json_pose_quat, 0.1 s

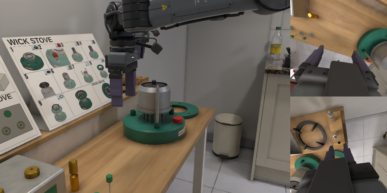R 540 -281 245, 14 1 -99, 7 -100 0, 32. L 242 290 212, 0 0 -100, 24 -97 0, 94. Base. Camera -135 834 400, 48 -83 -27, -87 -50 0
{"right": {"position": [0.540, -0.281, 0.245], "rotation": [0.002, -0.997, -0.034, -0.071], "gripper": 0.032}, "left": {"position": [0.242, 0.290, 0.212], "rotation": [0.000, 0.992, 0.123, 0.000], "gripper": 0.094}, "base": [0.000, 0.000, 0.000]}

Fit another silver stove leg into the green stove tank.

{"right": {"position": [0.559, -0.279, 0.230], "rotation": [0.002, -0.997, -0.034, -0.072]}, "left": {"rotation": [0.000, 0.992, 0.122, 0.000]}}
